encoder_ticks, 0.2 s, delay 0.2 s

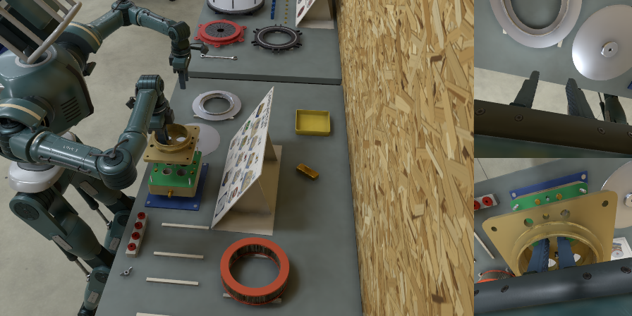R joints 88 20 -81 110 -94 98 90, 384 -20 1020, 8 0 -100, 0 100 0, 14. L joints 65 79 -63 118 87 -95 38, 373 361 982, 0 0 -100, 0 -100 0, 43. Torso joints 418. Base. Camera 743 -1135 2019, -8 72 -68, 99 10 -1
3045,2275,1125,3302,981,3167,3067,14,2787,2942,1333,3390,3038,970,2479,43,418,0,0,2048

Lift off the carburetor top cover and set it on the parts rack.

3055,2274,1133,3304,989,3175,3069,0,2787,2943,1333,3391,3038,971,2480,43,418,0,0,2048
